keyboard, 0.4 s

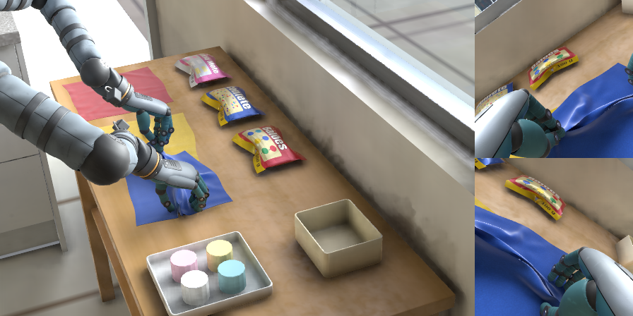R -175 925 1341, -1 99 11, 94 -3 34, 33, tips 14 22 124, 22 71 125, 4 70 125, -12 71 121, -28 73 110. L -231 877 1503, 7 99 -11, -95 3 -32, 0, tips 12 -45 123, 22 -46 124, 3 -49 125, -12 -47 122, -28 -49 110. Camera 940, -3 52 85, 100 6 0

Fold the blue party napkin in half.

R> x22 thumb 0 3 0 index 0 -5 0 middle 0 -5 0 ring 0 -7 0 little 0 -8 0
